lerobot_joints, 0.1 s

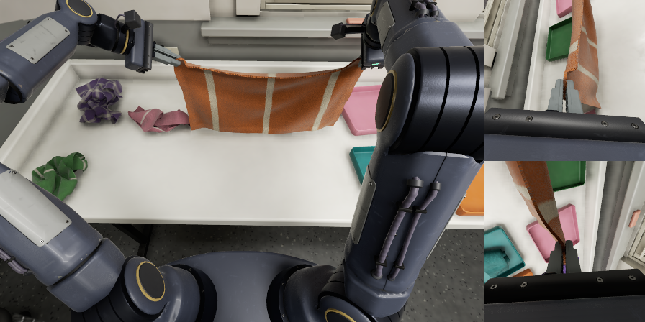R joints -41 34 -64 74 5 49 -100, 615 -327 317, 52 -24 -82, 84 -2 54, 4. L joints 29 34 40 67 5 61 -111, 621 184 314, 37 -69 -62, -83 4 -55, 4. Torso joints 528. Base. Head 0 56. Camera 45 1 679, 56 0 -83, 0 -100 0
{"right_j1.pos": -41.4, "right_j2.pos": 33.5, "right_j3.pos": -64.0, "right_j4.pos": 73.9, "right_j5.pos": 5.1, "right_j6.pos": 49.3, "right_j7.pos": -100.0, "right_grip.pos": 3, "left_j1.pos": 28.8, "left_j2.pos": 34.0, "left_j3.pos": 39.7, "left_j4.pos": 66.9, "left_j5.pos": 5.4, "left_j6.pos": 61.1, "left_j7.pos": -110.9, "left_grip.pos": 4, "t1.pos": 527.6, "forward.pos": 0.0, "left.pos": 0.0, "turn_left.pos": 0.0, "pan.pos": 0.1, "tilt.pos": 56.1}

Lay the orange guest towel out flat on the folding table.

{"right_j1.pos": -43.7, "right_j2.pos": 31.7, "right_j3.pos": -65.1, "right_j4.pos": 80.7, "right_j5.pos": 4.4, "right_j6.pos": 44.2, "right_j7.pos": -99.9, "right_grip.pos": 5, "left_j1.pos": 32.0, "left_j2.pos": 32.1, "left_j3.pos": 40.8, "left_j4.pos": 73.7, "left_j5.pos": 6.1, "left_j6.pos": 56.9, "left_j7.pos": -114.9, "left_grip.pos": 3, "t1.pos": 528.3, "forward.pos": 0.0, "left.pos": 0.0, "turn_left.pos": 0.0, "pan.pos": 0.0, "tilt.pos": 56.1}
